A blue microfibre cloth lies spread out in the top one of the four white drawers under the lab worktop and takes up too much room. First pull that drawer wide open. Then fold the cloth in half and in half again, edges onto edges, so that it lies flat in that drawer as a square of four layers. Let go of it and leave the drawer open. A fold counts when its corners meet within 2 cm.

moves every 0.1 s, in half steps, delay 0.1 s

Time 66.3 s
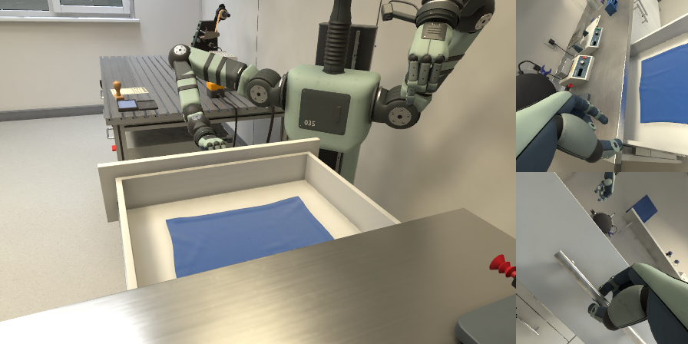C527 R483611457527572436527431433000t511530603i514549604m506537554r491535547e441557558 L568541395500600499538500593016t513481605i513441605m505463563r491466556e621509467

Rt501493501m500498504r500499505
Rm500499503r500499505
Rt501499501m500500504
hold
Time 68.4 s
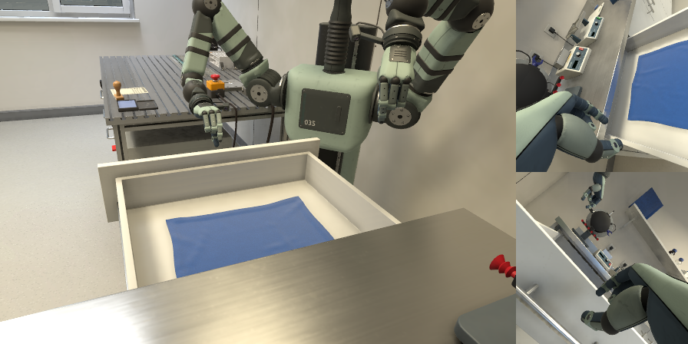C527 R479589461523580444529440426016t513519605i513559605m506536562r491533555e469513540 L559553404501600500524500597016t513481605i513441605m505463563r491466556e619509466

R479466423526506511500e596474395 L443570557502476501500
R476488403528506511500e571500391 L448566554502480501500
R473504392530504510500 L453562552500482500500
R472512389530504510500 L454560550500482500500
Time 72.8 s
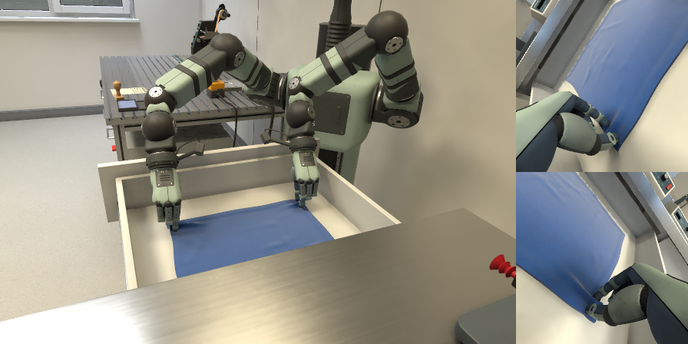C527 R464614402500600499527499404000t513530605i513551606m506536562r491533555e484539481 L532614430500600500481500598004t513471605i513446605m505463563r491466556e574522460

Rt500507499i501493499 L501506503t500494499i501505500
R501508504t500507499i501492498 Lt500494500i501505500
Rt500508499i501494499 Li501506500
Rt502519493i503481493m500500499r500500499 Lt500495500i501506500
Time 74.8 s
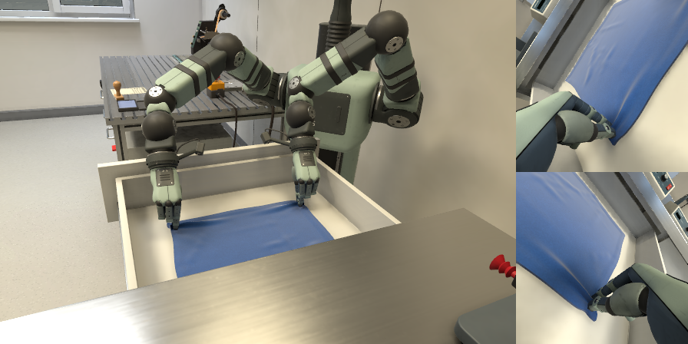C527 R464614403500600500527500404000t512536605i514547607m506537553r491536547e484539481 L532614430500600500481500598000t513463605i513451606m505462553r491465548e574522460

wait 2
R504488508 L505484504
R508464513 L509462510
R511434525 L511434523
R511412537 L511416537
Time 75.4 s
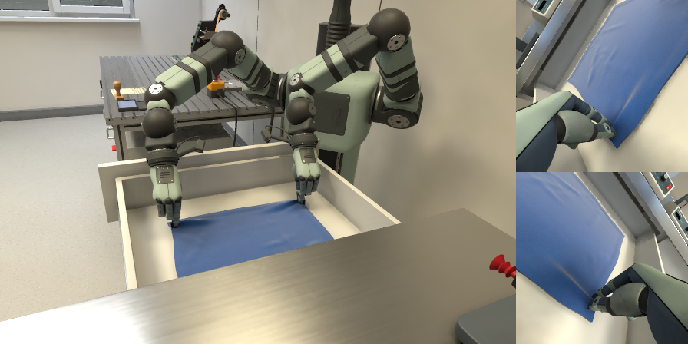C527 R464611403500600500527500404000t512536605i514547607m506537553r491536547e485536482 L532611430500600501481499598000t513463605i513451607m505462553r491464547e576520462

R501410553 L501412553
R490420562 L490420562
R483428564 L483428562501502498500
R484434560 L482434559
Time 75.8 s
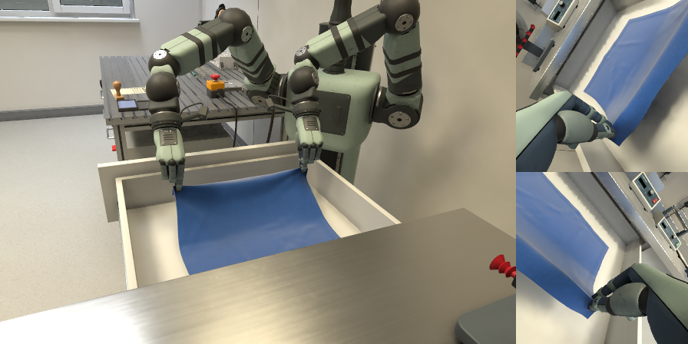C527 R464594413499600500527500404000t512536605i514547607m506537553r491536547e489524491 L532594440499600500481500598000t513463605i513451607m505462553r491464547e582511472

R490448549 L488448547
R493464533 L493464533
R499482516 L499482516
Ri509458472
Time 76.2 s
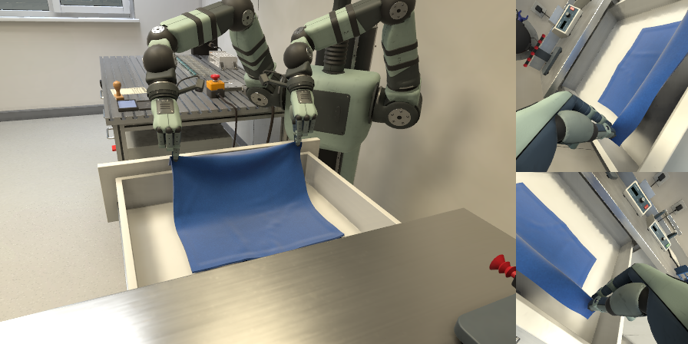C527 R461583423499600500527500404000t512536605i514547607m506537553r491536547e489517499 L529583450500600501482500598000t513463605i513451607m505462553r491464547e583508481

hold
hold
hold
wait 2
R510500478 L509502480
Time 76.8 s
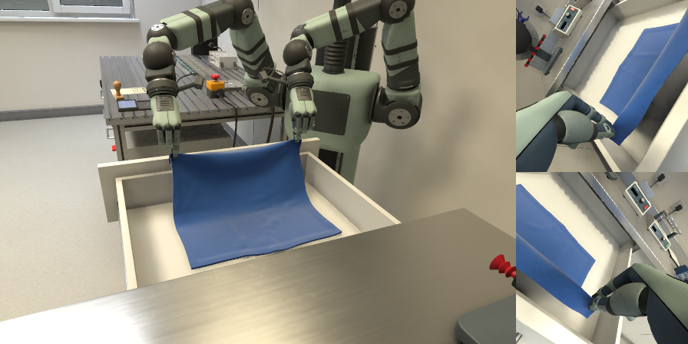C527 R461582424500600501527501404000t512537605i514548607m506537553r491536547e490516500 L529582451500600501482499598000t513463605i513451607m505462553r491464547e583508482

R520502454 L515506455
R529512425500502500500 L524516428
R534524410 L531526415
R537542409500506500500 L533544414497498501500e513522435
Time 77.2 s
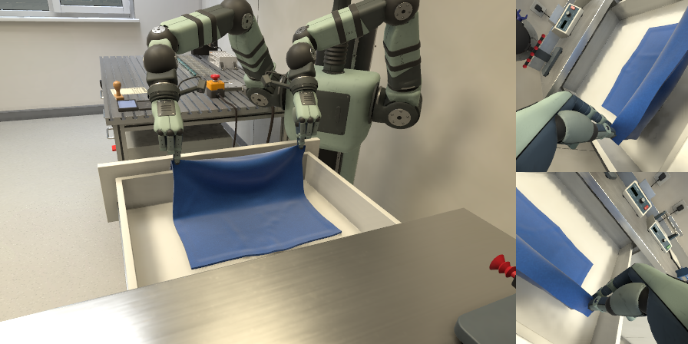C527 R464583415500600501526501404000t512537605i514548607m506537553r491536547e489520495 L531583442500600501482499598000t513463605i513451607m505462553r491464547e585508477

R534556419497510501500 L534558419
R532564429497510501500 L532566429
R529564440497508501500 L529564440
R523560451 L523560451
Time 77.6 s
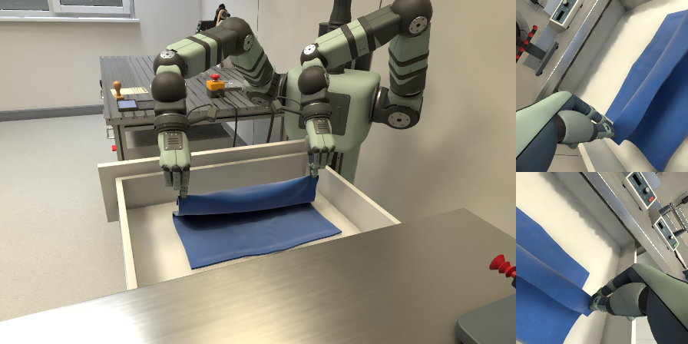C527 R471594397500600500521500402000t512537605i514548607m506537553r491536547e489531484 L538595425500600500481500598000t513463605i513451607m505462553r491464547e587513464

R518554460500502500500 L518556460
R515546469500502500500 L514548471
R510538478 L511536479
R508520490 L508520488
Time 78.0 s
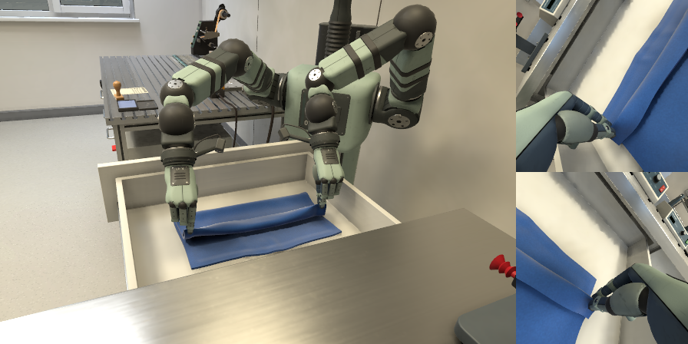C527 R475606388500600501519501402000t512537605i514548607m506537553r491536547e489542477 L542607416500600500481500598000t512463605i513451607m505462553r491464547e587519456

hold
R501498503
hold
hold
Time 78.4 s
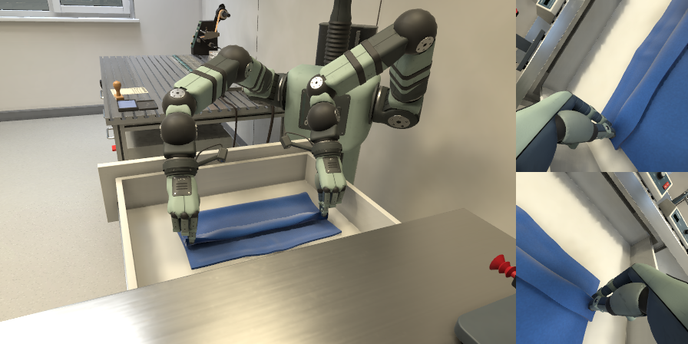C527 R475609386500600500519500402000t512537605i514548607m506537553r491536547e489545476 L543609414500600500481500598000t512463605i513451607m505462553r491464547e587520454

hold
hold
L499500502
hold
hold
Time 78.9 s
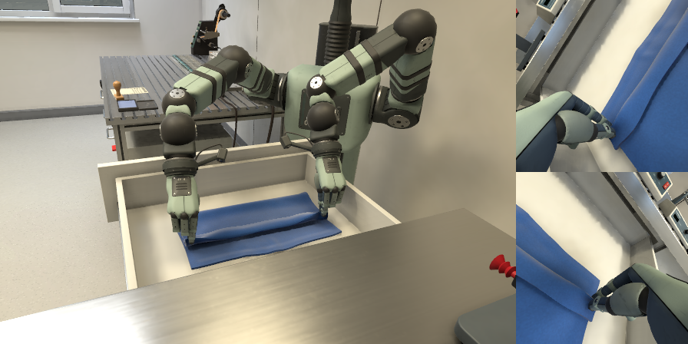C527 R475609386500600500519500402000t512537605i514548607m506537553r491536547e489545476 L542609414500600500481500598000t512463605i513451607m505462553r491464547e587520454

hold
R504502499 L503500499
R506506496i509459472 L504502495t506460475i508538475
Rt504527486i506470483m500500502r500499502 L504502495t504473486i506529484m500501502r500501502
Rt501501497i501493496m500498504r500498505 Lt501498497i501505496m500501503r500502505
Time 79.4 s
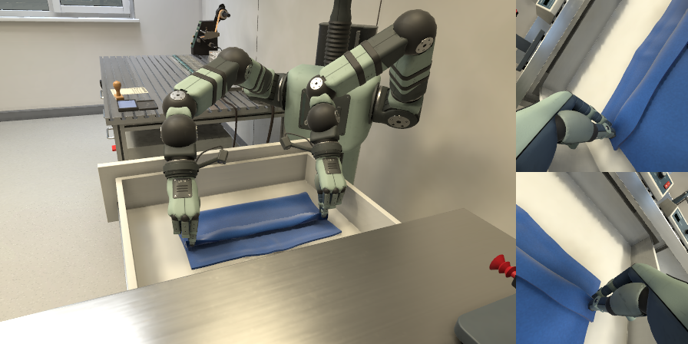C527 R476610385500600500519500402000t512537605i514548607m506537553r491536547e489546475 L543610413500600500481500598000t513463605i513451606m505462553r491464547e586521454

Rt501480499i499516499m500500505r500499505 Lt500520500i499487499m500501508r500501505
Rt501477499i499518499m500500505r500499505 Lt500522499i499484499m500501505r500501505
Rt501475499i499520499m500500503r500499505 Lt500526498i499482499m500500503r500501505
Rt500488499i500509499m500500502 Lt500512499i500492500m500500502
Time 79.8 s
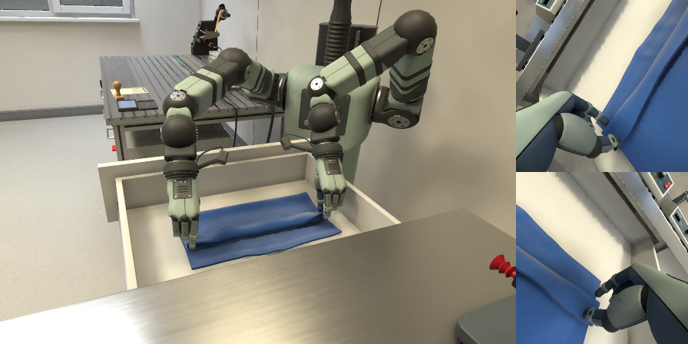C527 R476610385500600500519500402017t513520605i513561606m506537559r491534553e489546475 L543610413500600500481500598015t513479605i513439605m505463559r491466553e587521454

Rt500497500i500501500m500500503 Lt500504500m500500503r500500502
Li500502501
Rt500502501
Lt500499500i500501500
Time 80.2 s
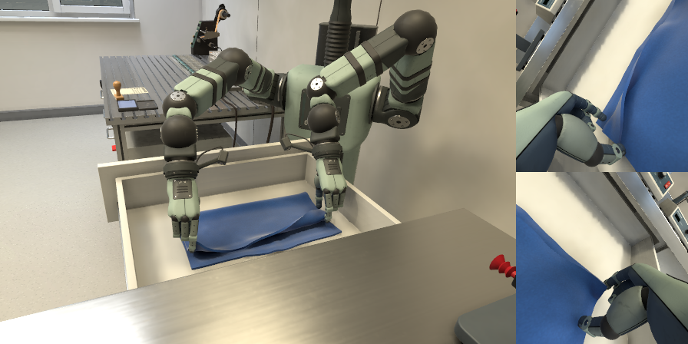C527 R476610385500600500519500402026t513513604i513565605m506537562r491534556e489546475 L543610413500600500481500598025t513487604i513435606m505463562r491466556e587521454

Rt500501500
hold
R501496503 L502496501
R501478503 L501480503
R502460501 L501462503
R501454503 L501456503
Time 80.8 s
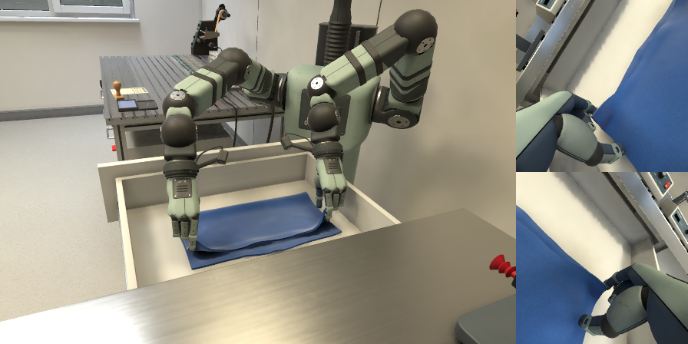C527 R476609385500600500519500402025t513514604i513565605m506537562r491534556e489546475 L543609413500600500481500598024t513486604i513435605m505463562r491466556e587520454

R503462503 L501462503
R501478503 L500478500
R501490503
hold
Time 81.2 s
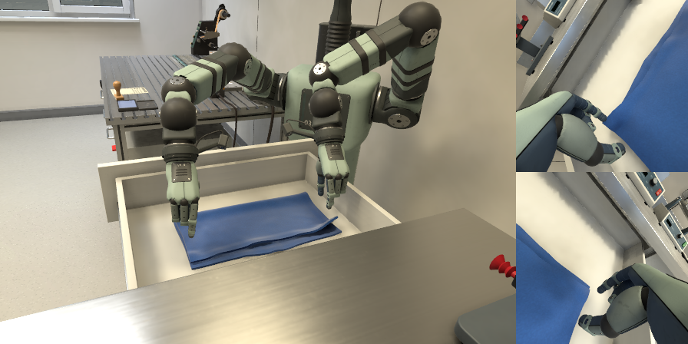C527 R476601385500600500519500402025t513514604i513565605m506537562r491534556e489544477 L543601413500600500481500598024t513486604i513435605m505463562r491466556e589517457

hold
hold
hold
R502500501e490498505
R504500501e484492509
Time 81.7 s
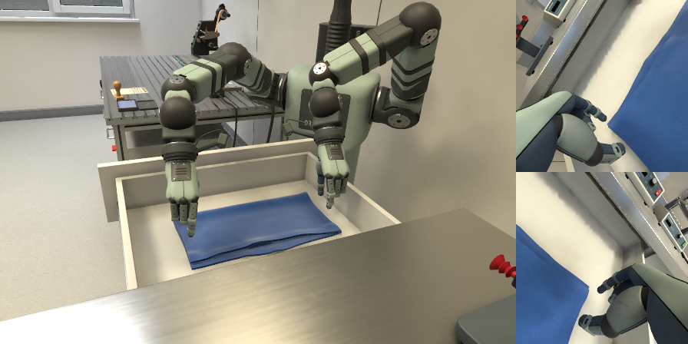C527 R476601385500600500519500402025t513514604i513565605m506537562r491534556e489543477 L543601413500600500481500598024t513486604i513435605m505463562r491466556e589517457

Re484494509
hold
R504498506e487496506 L501498503500502500500
R515498513500506500500e496480513 L502496501500512500500
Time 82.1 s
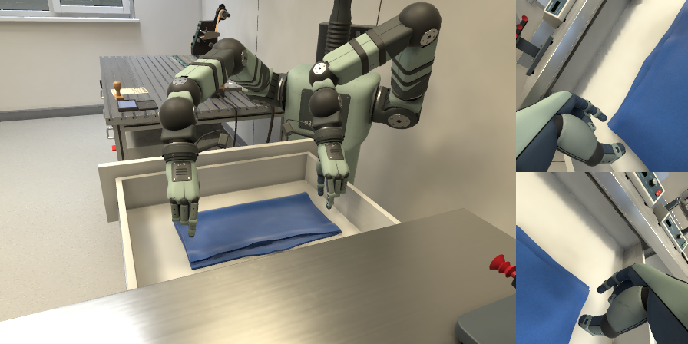C527 R476601385500600500518500402025t513514604i513565605m506537562r491534556e486541479 L543601413500600500481500598024t513486604i513435605m505463562r491466556e589517457

R528494524500512500500 L503494499499526502500
R543490536499520502500 L503492497499540502500
R553488543499526502500 L502490494499550502500
R556488546500530500500 L502488494500556500500
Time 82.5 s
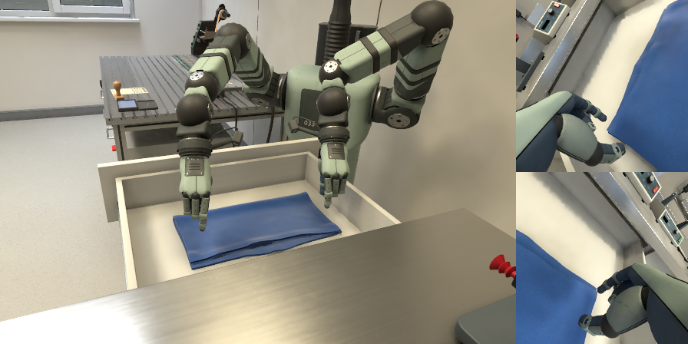C527 R482600390500600500508500400025t513514604i513565605m506537562r491534556e488533483 L543600412500600500503500600024t513486604i513435605m505463562r491466556e595516456

R556490548500530500500 L500488494500556500500
R556490548500530500500 L500490494499556502500
R556490548500528500500 L500490494499558502500e570522475
R557492549500528500500 L500492494499558502500e566526474
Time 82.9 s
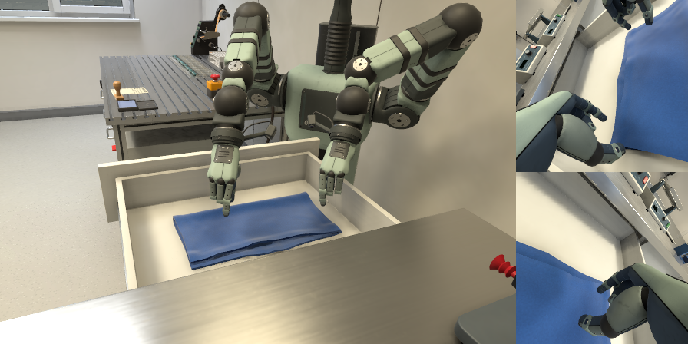C527 R494598400500600499486499401025t513514604i513565605m506537562r491534556e499521490 L543599411500600500542500591024t513486604i513435605m505463562r491466556e609517453

R557494551502530501500t500501500i500499500 L501494492500558500500e556528477
R559498551502530501500e551478525 L500498494500558500500t500499500i500501500
R560502554500530500500t500502500i500498500e535484522 L500500494500558500500t500498500i500502500
R564506555500528500500t500504500i500496500e523488518 L500504494500556500500t500496500i500504500
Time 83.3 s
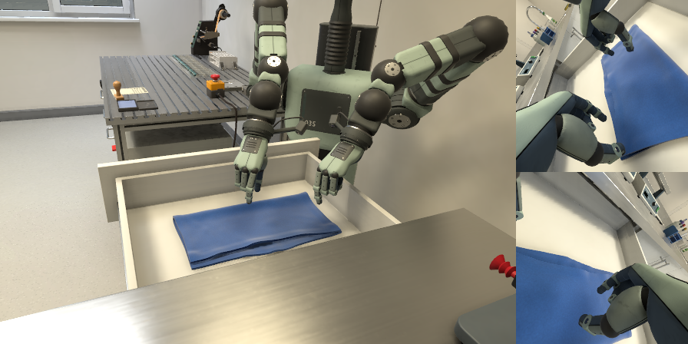C527 R506598410500600500466500406024t513514604i513564605m506537562r491534556e510515497 L543598409500600500575500566024t513486604i513436605m505463562r491466556e621522449

R565508558502528501500t500510498i501490498m500500498r500500498e520494511 L498510493499556502500t501489498i501511498m500500498r500500498
R565512558502530501500t500501500i500498500m499500500r501500500e520498504 L498512493499558502500t500499500i500501500m500500501r501500500
R565512558499530502500t500499500e518504496 L498512493500558500500t500494499i500506499m500500499r500500499
R562512555499528502500m500500501r500500501e518508491 L498512493498554499500t499503501i499496501m500500501r500500501
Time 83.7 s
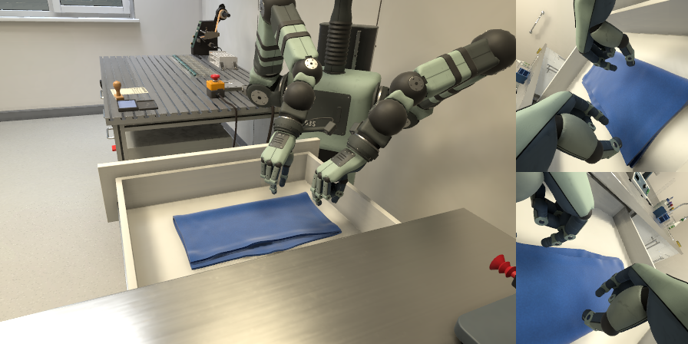C527 R520600422500600500446500416015t513520604i513558605m505537561r492534555e515513500 L542600407500600501595500530015t513480604i513442605m506463562r492466555e626528444

R557510551500524500500t500499500e515512486 L497510495500550500500
R544508540500518500500e510512482 L499508496500538500500
R528506529500514500500e504512482 L499504497500526500500i500499500
R514502515
